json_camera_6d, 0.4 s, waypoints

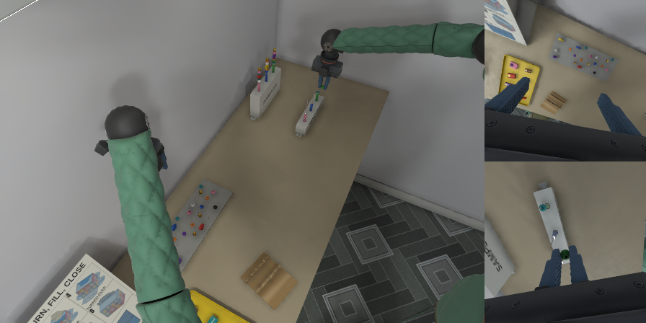R 340 -319 1391, 2 61 79, 87 38 -32, 14. L -230 55 845, 2 60 80, 33 -76 56, 110. Base. Camera 1123, -2 -60 -80
{"right": {"position": [0.340, -0.319, 1.391], "rotation": [0.498, -0.696, 0.518, 0.867, 0.384, -0.317], "gripper": 0.014}, "left": {"position": [-0.230, 0.055, 0.845], "rotation": [-0.943, -0.252, 0.218, 0.333, -0.756, 0.564], "gripper": 0.110}, "base": [0.000, 0.000, 0.000]}

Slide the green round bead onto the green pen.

{"right": {"position": [0.346, -0.374, 1.446], "rotation": [0.476, -0.711, 0.517, 0.879, 0.370, -0.301], "gripper": 0.012}, "left": {"position": [-0.230, 0.055, 0.844], "rotation": [-0.943, -0.252, 0.219, 0.333, -0.756, 0.563], "gripper": 0.110}, "base": [0.000, 0.000, 0.000]}
